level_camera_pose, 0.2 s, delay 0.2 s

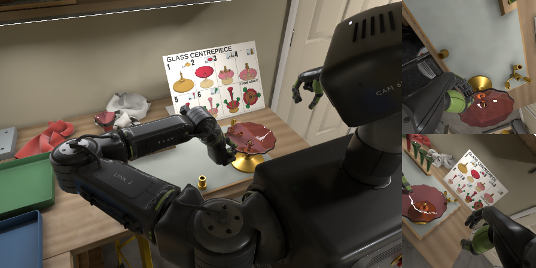R 331 468 730, 0 100 0, -61 0 79, 32, tips 15 23 125, 23 70 125, 6 70 125, -10 40 66, -21 39 59. L 105 577 638, 76 37 54, 30 -93 22, 0, tips 16 -46 122, 23 -60 124, 6 -61 124, -10 -43 56, -22 -41 51. Base. Camera 700, 0 63 77, 100 0 0
R583617433500600500439500579032t500500500i500500500m500500500r500500500l500500500 L526644410576537554530407522000t500500500i500500500m500500500r500500500l500500500 B500500500

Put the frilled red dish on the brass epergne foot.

Rl501500499 L526645409576536554529407521000t502472483i498513494m499513493r500501500l501500500
